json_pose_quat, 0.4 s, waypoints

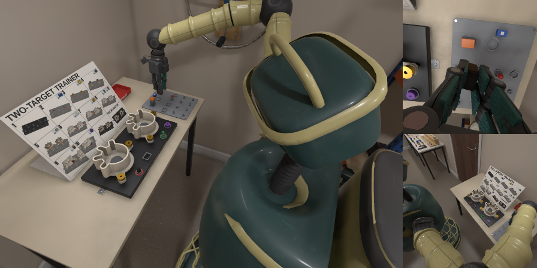R 711 -393 133, -1 0 -100, 3 -100 0, 17. Base. Camera 101 324 737, 31 -64 -70, -85 -51 9
{"arm": {"position": [0.711, -0.393, 0.133], "rotation": [0.001, 1.000, 0.014, -0.006], "gripper": 0.017}, "base": [0.000, 0.000, 0.000]}

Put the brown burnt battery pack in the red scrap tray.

{"arm": {"position": [0.864, -0.359, 0.116], "rotation": [0.000, 0.997, 0.075, 0.000], "gripper": 0.000}}
